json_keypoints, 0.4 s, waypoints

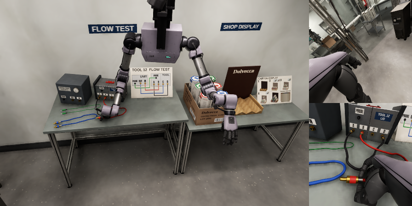R 173 -481 -1, 3 -44 -90, -98 16 -11, 7, tips 15 31 108, 22 61 110, 5 43 74, -11 40 66, -27 38 59. L 594 425 297, 0 0 -100, -100 0 0, 96, tips 15 12 123, 26 -105 124, 5 -106 125, -16 -106 122, -40 -102 103. Base. Camera 1534 36 1191, -81 -4 -59, -7 100 3
{"right": {"points": [169.2, -428.0, 106.8, 185.7, -482.6, 0.4, 159.6, -478.4, -2.5], "thumb": [15.4, 30.7, 108.2], "index": [22.2, 61.1, 109.7], "middle": [5.0, 43.4, 74.4], "ring": [-11.3, 40.1, 66.2], "little": [-27.1, 37.9, 59.3]}, "left": {"points": [593.7, 424.7, 416.7, 535.7, 424.7, 296.6, 651.7, 424.7, 296.7], "thumb": [15.0, 12.0, 123.1], "index": [25.9, -105.4, 124.4], "middle": [5.0, -106.2, 125.3], "ring": [-16.1, -106.3, 121.7], "little": [-39.7, -102.0, 103.2]}, "base": [0.0, 0.0, 0.000]}

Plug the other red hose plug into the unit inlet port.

{"right": {"points": [169.0, -427.7, 106.4, 182.6, -482.0, -0.2, 162.5, -478.8, -2.5], "thumb": [15.5, 34.9, 108.2], "index": [21.8, 56.9, 109.9], "middle": [5.0, 43.5, 74.5], "ring": [-11.3, 40.4, 66.1], "little": [-27.2, 37.7, 59.1]}, "left": {"points": [593.7, 424.9, 416.7, 535.7, 424.8, 296.7, 651.7, 424.9, 296.7]}, "base": [0.0, 0.1, 0.000]}
